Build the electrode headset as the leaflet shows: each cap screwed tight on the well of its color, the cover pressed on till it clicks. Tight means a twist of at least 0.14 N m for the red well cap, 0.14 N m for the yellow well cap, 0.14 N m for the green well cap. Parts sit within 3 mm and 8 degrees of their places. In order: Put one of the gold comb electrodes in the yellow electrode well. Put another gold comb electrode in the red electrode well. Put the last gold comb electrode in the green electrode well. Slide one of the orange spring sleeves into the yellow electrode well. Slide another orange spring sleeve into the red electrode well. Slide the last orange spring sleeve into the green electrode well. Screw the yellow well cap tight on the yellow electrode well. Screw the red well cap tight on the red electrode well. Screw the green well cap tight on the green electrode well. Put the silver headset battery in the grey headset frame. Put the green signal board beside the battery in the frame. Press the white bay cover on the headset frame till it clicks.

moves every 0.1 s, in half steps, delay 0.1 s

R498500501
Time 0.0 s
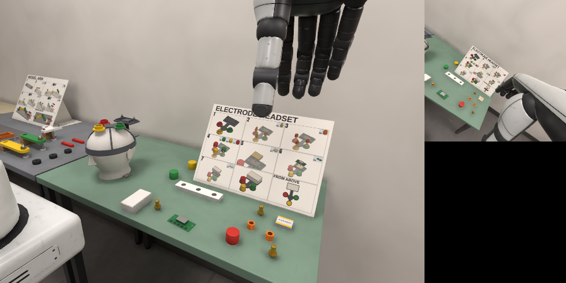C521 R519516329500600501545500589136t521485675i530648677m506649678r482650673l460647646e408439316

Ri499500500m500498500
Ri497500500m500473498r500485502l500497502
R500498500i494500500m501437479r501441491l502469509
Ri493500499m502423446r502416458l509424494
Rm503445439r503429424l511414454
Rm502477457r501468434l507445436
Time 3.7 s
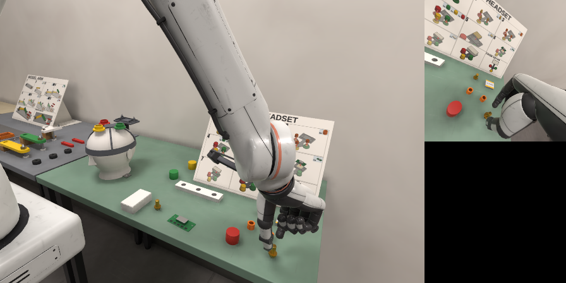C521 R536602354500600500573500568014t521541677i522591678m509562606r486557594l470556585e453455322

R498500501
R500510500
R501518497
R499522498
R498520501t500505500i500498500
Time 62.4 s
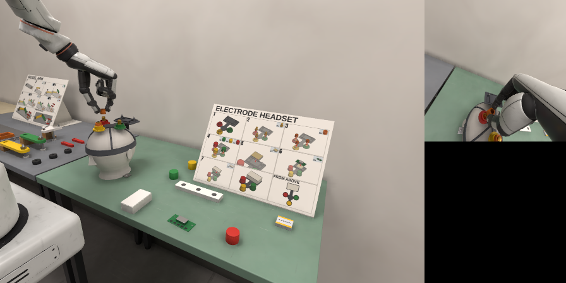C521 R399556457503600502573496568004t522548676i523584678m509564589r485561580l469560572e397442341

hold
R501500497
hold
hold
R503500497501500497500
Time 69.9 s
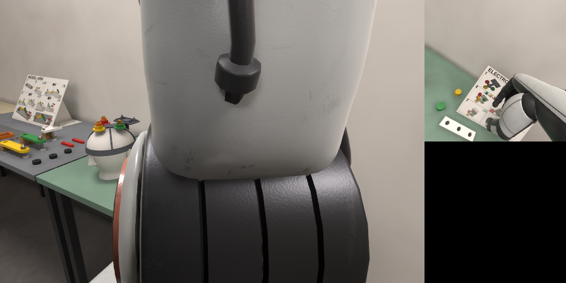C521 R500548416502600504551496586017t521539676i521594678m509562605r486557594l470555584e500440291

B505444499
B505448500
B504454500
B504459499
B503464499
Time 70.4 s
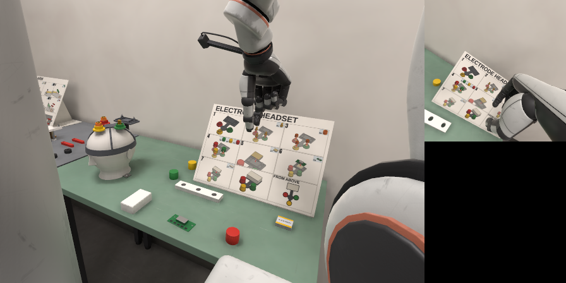C521 R529548404501600504551496586017t521539676i521594678m509562605r486557594l470555584e528440279

B503472500
B502479500
B501486500
B501493500
hold
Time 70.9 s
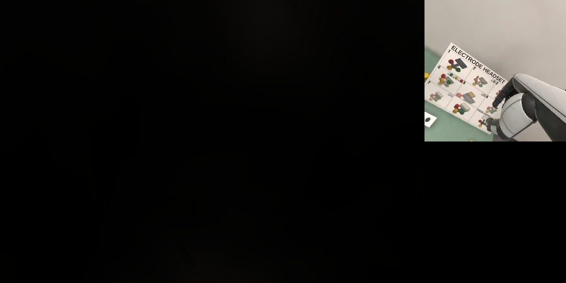C521 R543548399501600504551496586017t521539676i521594678m509562605r486557594l470555584e542440273

hold
hold
hold
R504498498500498500500
R516500497499492498500
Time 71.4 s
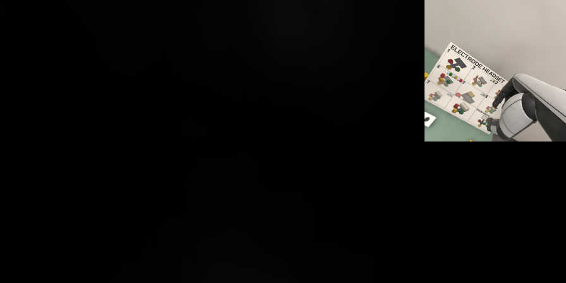C521 R543548399502600504551496586017t521539676i521594678m509562605r486557594l470555584e542440273

R532502494499484498500
R550508495498476496500
R561510494498470495500
R561508494498470496500
R558506491500472496500
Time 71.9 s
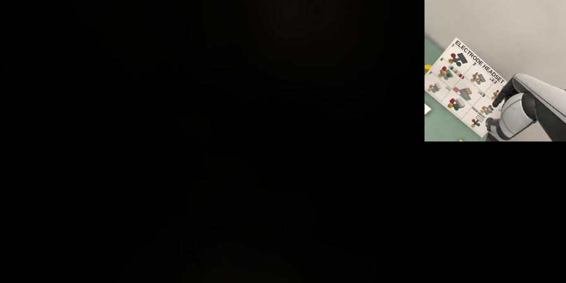C521 R553550398505600502534496594017t521539676i521594678m509562605r486557594l470555584e544440272

R553506491500474496500
R548506496500478496500
R543508498500480496500
R542508496500480496500
R541510494500480496500
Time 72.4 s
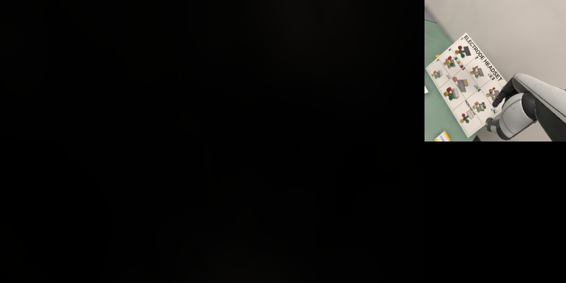C521 R566553397508600503511496599017t521539676i521594678m509562605r486557594l470555584e547440273

R540512495503480497500
R538512496503482497500
R540514495500480496500
R540516495500478496500
R542520496500476496500
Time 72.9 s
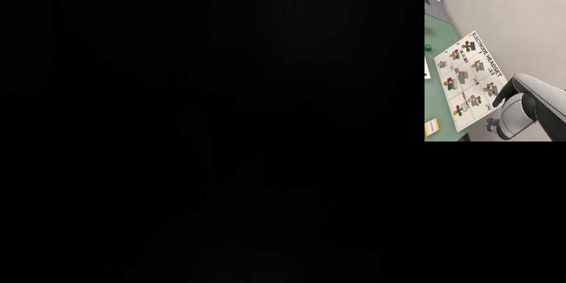C521 R577556397511599505492496600017t521539676i521594678m509562605r486557594l470555584e550441276

R549524497502472495500
R556528498504468494500
R562532500504466494500
R562536505502466495500
R558542507502464495500
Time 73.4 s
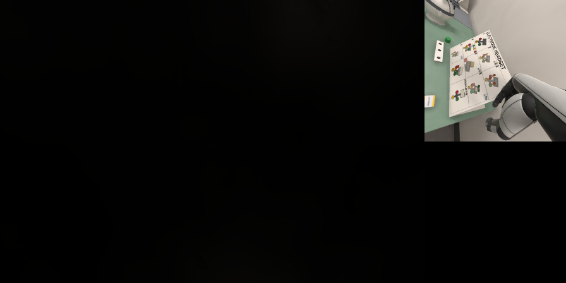C521 R592564397514598510465495593017t521539676i521594678m509562605r486557594l470555584e558444285

R554546508504464494500
R549546511506466493500
R546550514506466493500
R542552520504464494500
R536554525505466496500
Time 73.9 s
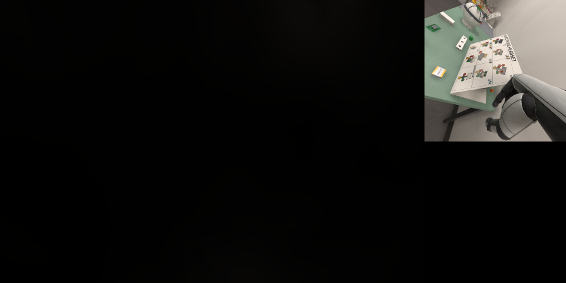C521 R606576401515597518435496576017t521539676i521594678m509562605r486557594l470555584e573453299

R529552531506466495500
R523550536506466495500
R516546541507466497500
R508544547507466497500
R500540553507466497500
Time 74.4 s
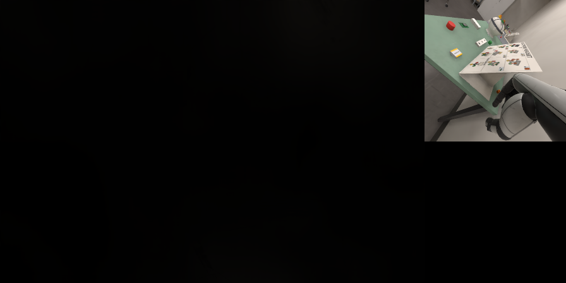C521 R613591411511595528413496549017t521539676i521594678m509562605r486557594l470555584e586471313

R490536555507466497500
R486526550507470497500
R484514542506476499500
R483508541504480500500
R482508543504484498500
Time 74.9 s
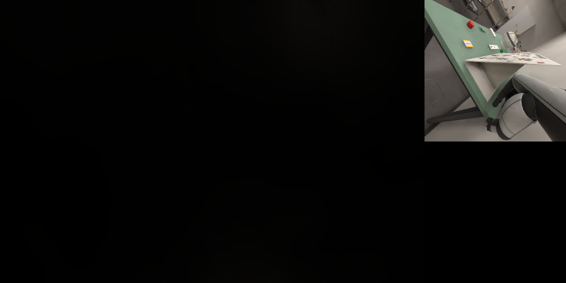C521 R610599426503594535402496521017t521539676i521594678m509562605r486557594l470555584e590490326

R479506545504488498500
R476502539
R482500528
R491498513
hold
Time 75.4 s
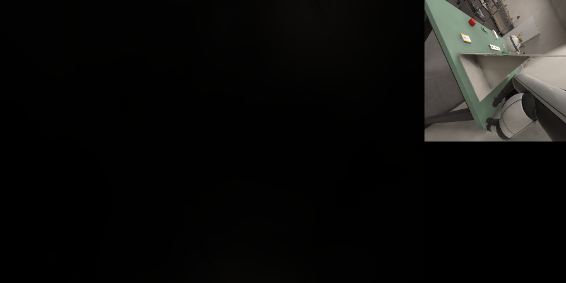C521 R605601437501593536401496512017t521539676i521594678m509562605r486557594l470555584e588502332

hold
hold
R485498511t500498500i500502500
R468500526
R458504532
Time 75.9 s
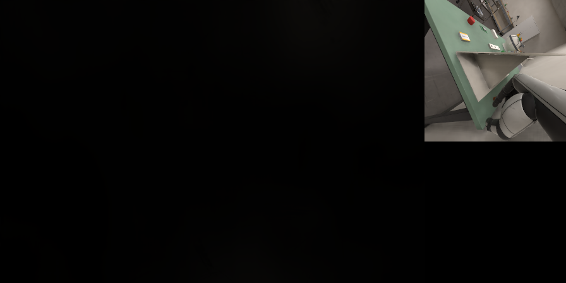C521 R604601438501593537401496512017t521539676i521594678m509562605r486557594l470555584e588502332

R455506531
R459504525
R465500520503500501500
R469502514
R467502515
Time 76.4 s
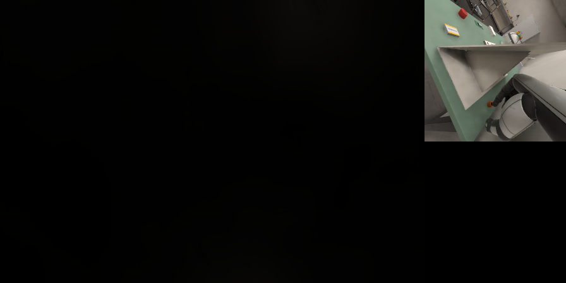C521 R593603447501593537401496512020t521537676i522595678m509562606r486557594l470555584e583506336

R468502517
R472500515
R474502514
R479504512
R489504505
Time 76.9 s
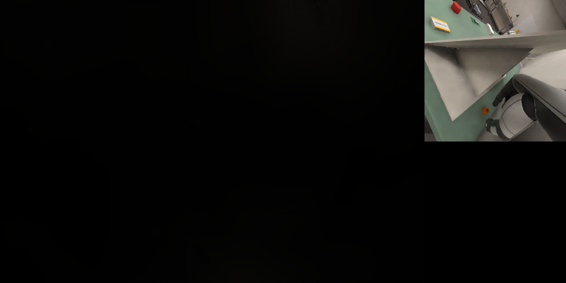C521 R584604451501593537401496512020t521537676i522595678m509562606r486557594l470555584e579508339

hold
hold
hold
hold
R498510496
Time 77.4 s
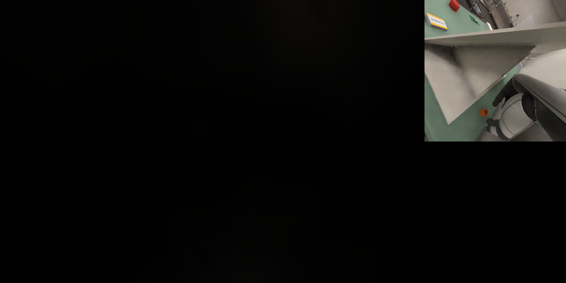C521 R583605452500593538401496512020t521537676i522595678m509562606r486557594l470555584e578508339

R498520496
R498524496
R499518498t501503500i500497500
R498514496t500505500i500495500
R499510498i500495500
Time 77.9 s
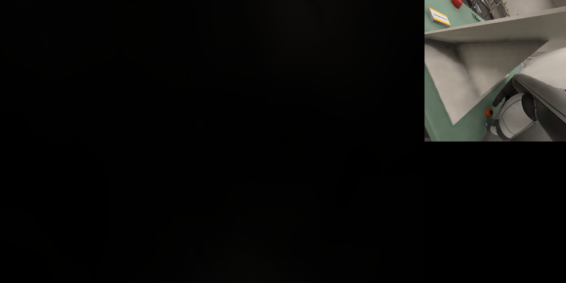C521 R582610452500593537401496512018t521539676i522594678m509562606r486557594l470555584e578511340

R501504497t500504500i500494500
Rt500503500i500494500
Rt500503500i500494500
Rt500504500i500494500
Rt500504500i501494500
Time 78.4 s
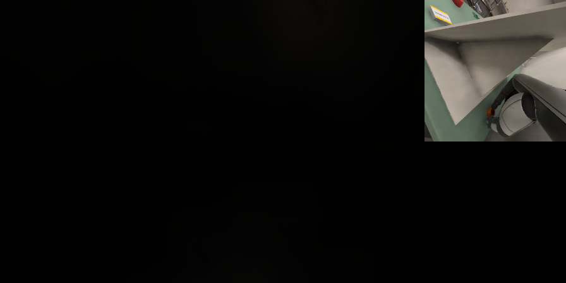C521 R582611452500593538401496512008t521544676i522585679m509562605r486557594l470555584e578512340

Rt501500500i500498499
Rt501504499i501494498m500500499r500500499
Rt501509498i501491497m500499495r500500496l501501497
R499494498t501512497i502489497l501501496
R500480500m500500495r500500496
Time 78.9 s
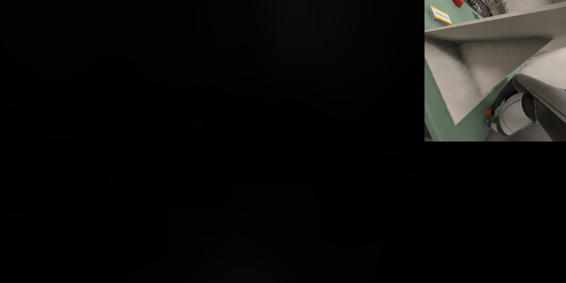C521 R582611452500593537401496512005t521545677i522582678m509562603r486557591l470556583e578512340

R504466498t501513497i502489497m500500495r500500496l501501496
R512460492t501512497r500500496
R523464487m500500496r500501496l501501497
R533476481m500500496r500501496l500501497
R543488474
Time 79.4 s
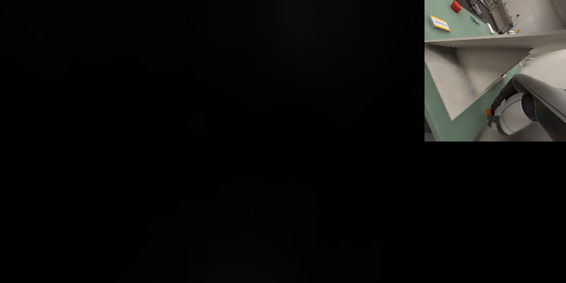C521 R586603451501593538401496512004t521546677i523582679m509562596r486557585l470557577e579507339

R550492471m500500496r500501496l500501497
R555492466m500500496l500501497
R562494457
R566494448498502501500m500501497r499502498l500501498
R563490445498514501500
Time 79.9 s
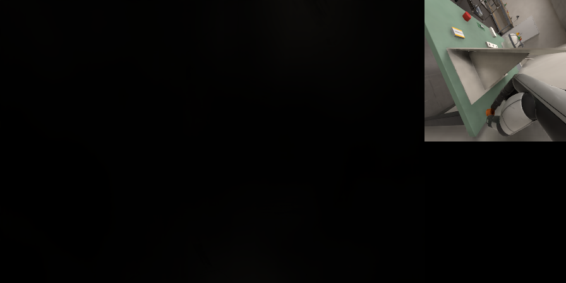C521 R601601441500593538401496512004t521546677i523582679m509562591r486558581l470559573e586504334

R555488442497528499500
R546480442497534497500
R541474446496536495500
R538470448493536494500
R535466451493536494500
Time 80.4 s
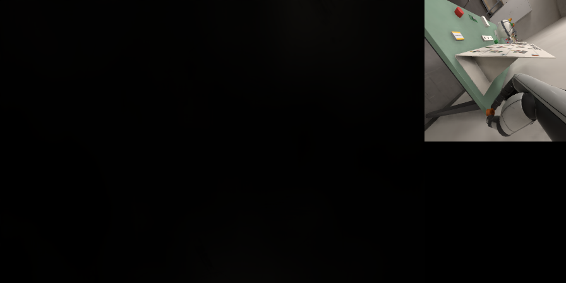C521 R616597426512593534408498540005t521546677i523582679m509563589r486560580l469559572e589486324

R530462455493536494500
R528458454491534495500
R523456454489534496500
R521452455489536496500
R517448455492536497500
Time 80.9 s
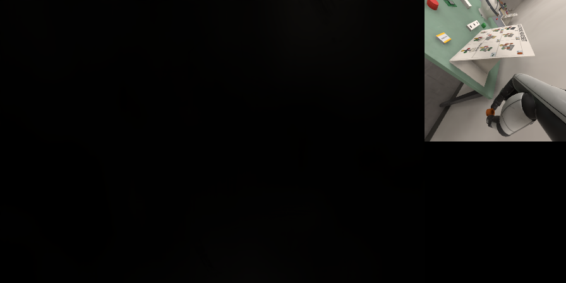C521 R625587413525595520427505568005t521546677i523582679m509563589r486560580l469559572e584468312

R512446455492536497500
R507446457493536499500
R504444461493534499500
R501442460496534500500
R498440461497536499500
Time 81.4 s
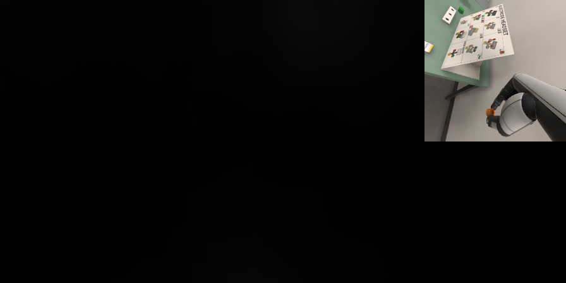C521 R628572401530595505455509589005t521546677i523582679m509563589r486560580l469559572e575455300

R491440465499536498500
R482440471501534497500
R471444476504534498500
R465446481504534498500
R460454490503530497500
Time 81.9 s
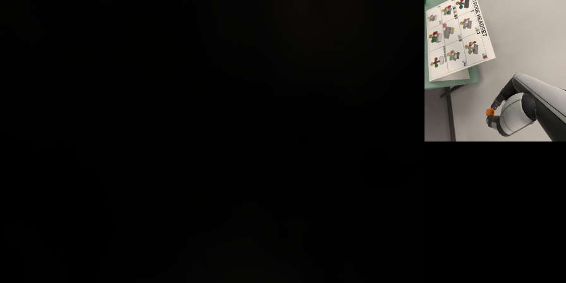C521 R624557392531595497488507599005t521546677i523582679m509563589r486560580l469559572e563445286

R459462497503526497500t502512497m500501500r500501499
R458470499503524497500
R457476502503522497500
R456480505503522497500
R453484508503522497500
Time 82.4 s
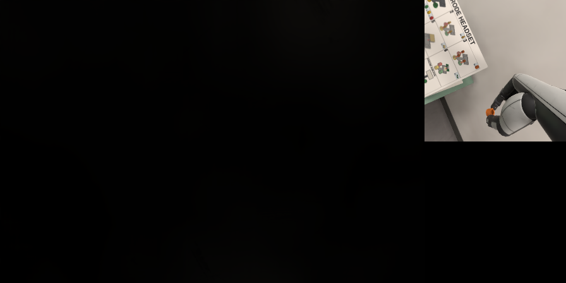C521 R613548391532595494512503599005t522547677i523582679m509564589r486561579l469559572e553441278

R453490513503524497500
R453492517504526494500
R450496521504528494500
R443502524504530494500
R440508527502534495500
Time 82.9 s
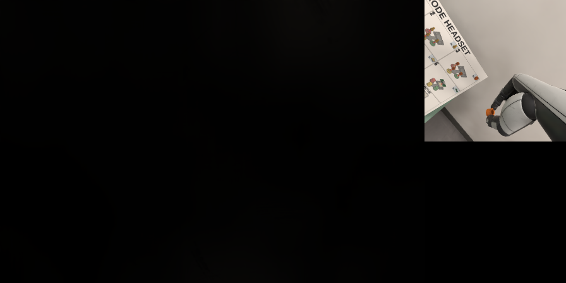C521 R599546396534594489536498593005t522547677i523582679m509564589r486561579l469559572e549441278

R443514528501534497500
R452514524501528497500
R464512518499520498500
R478506510500512500500
hold
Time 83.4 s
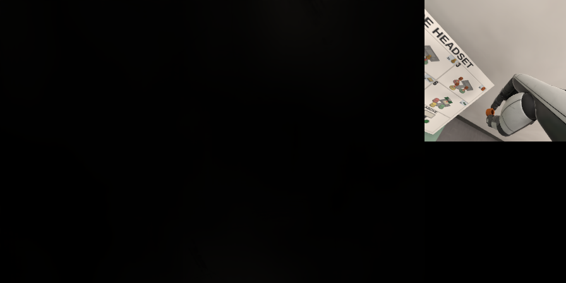C521 R587549402532593482559495581005t522547677i523582679m509564589r486561579l469559572e546444290

hold
hold
hold
hold
B499504500
B498510500
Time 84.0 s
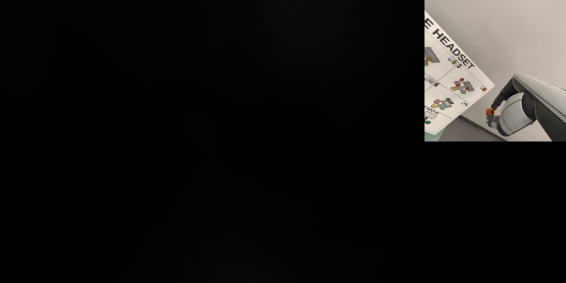C521 R586549402532593481559496580005t522547677i523582679m509564589r486561579l469559572e546445291

B496516500
B495522500
B494528500
B492534500
B491540500
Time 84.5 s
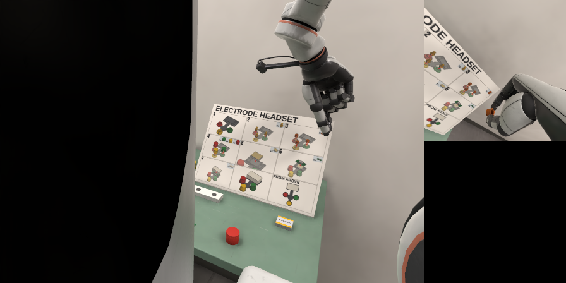C521 R577549405532593482559496580005t522547677i523582679m509564589r486561579l469559572e536445294

B490544500
B489549500
B487554500
B486558501
B486561501
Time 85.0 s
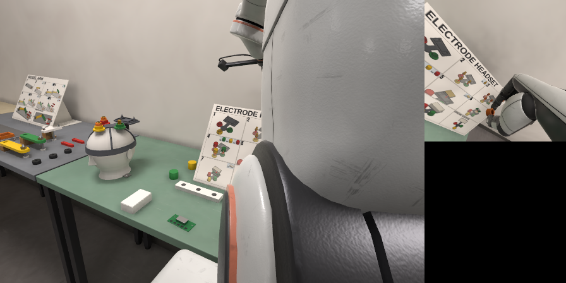C521 R551550412532593482559496580005t522547677i523582679m509564589r486561579l469559572e511445301

B486564500
B485567500
B484568500
B484569500
B484570500
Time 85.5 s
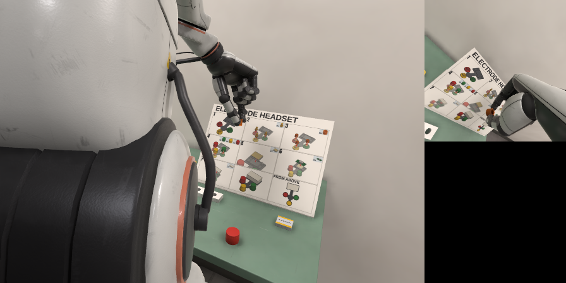C521 R515550421532593482559496581005t522547677i523582679m509564589r486561579l469559572e475445310

B485570501
B484571501
B484568500
B484567500
B485564500
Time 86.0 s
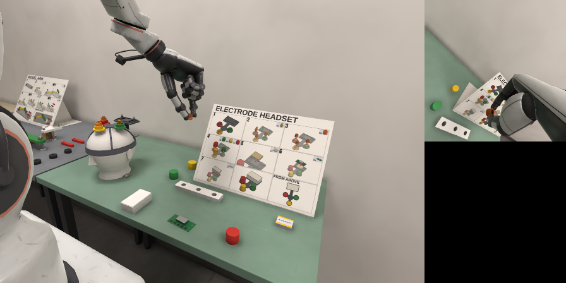C521 R477550432532593481559496581005t522547677i523582679m509564589r486561579l469559572e436445321

B486562500
B487559500
B488554500
B488550500
B489547501
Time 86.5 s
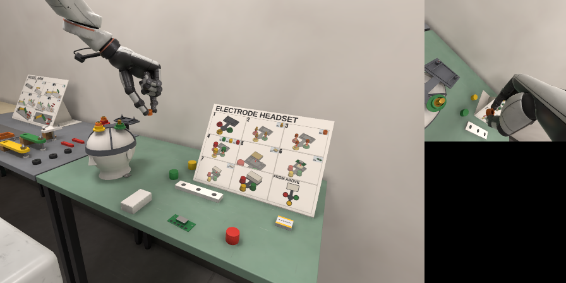C521 R444549440532593482559496581005t522547677i523582679m509564589r486561579l469559572e404445329

B491542501
B492536500
B493530500
B495523500
B496517500
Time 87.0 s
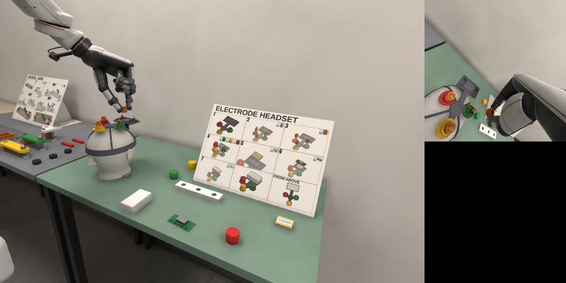C521 R422549446532593482559496581005t522547677i523582679m509564589r486561579l469559572e382445335

B497511500
B499505500
hold
hold
hold
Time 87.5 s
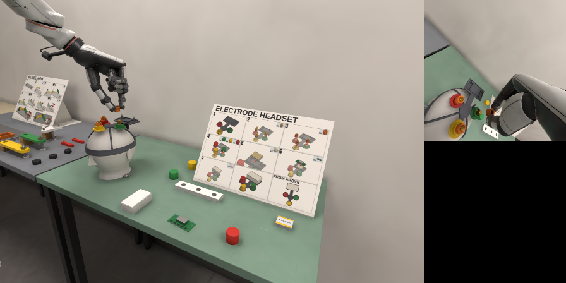C521 R417549448532593482559496581005t522547677i523582679m509564589r486561579l469559572e377445336

hold
R501512502
R502526504502500499500
R503532503
R502526499
